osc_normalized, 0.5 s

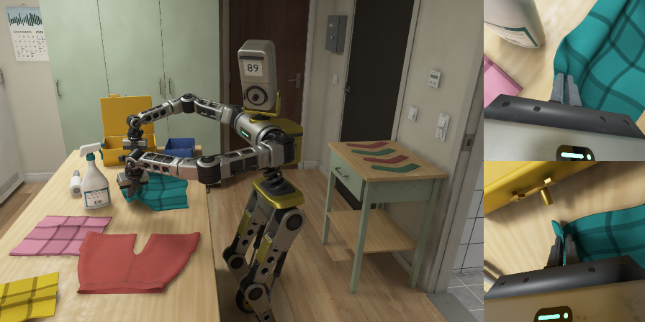R 535 -410 50, 5 -1 -100, -98 22 -5, 7. L 597 -32 62, 14 -45 -88, -98 -22 -4, 6. Base. Camera 666 1366 746, -34 -86 -37, -93 36 1

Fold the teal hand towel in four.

[-0.123, 0.033, 0.123, -0.021, -0.116, 0.002, 0.86, -0.170, 0.046, 0.156, 0.048, -0.130, -0.243, 0.86, 0.000, 0.000, 0.000]
